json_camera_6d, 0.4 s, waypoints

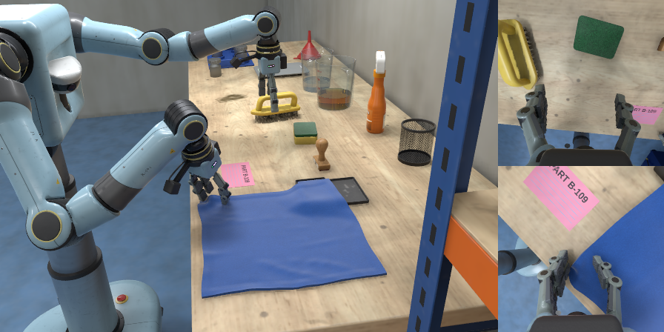R -76 69 1022, 20 67 71, 83 27 -49, 44. L 61 -179 1281, 6 85 52, 15 50 -85, 104. Camera 1441, -5 -89 -46
{"right": {"position": [-0.076, 0.069, 1.022], "rotation": [0.524, -0.687, 0.504, 0.828, 0.274, -0.488], "gripper": 0.044}, "left": {"position": [0.061, -0.179, 1.281], "rotation": [0.987, -0.128, 0.098, 0.150, 0.503, -0.851], "gripper": 0.104}}

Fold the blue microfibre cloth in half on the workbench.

{"right": {"position": [-0.059, 0.077, 1.014], "rotation": [0.523, -0.688, 0.504, 0.830, 0.273, -0.487], "gripper": 0.028}, "left": {"position": [0.062, -0.178, 1.280], "rotation": [0.987, -0.127, 0.099, 0.150, 0.503, -0.851], "gripper": 0.104}}
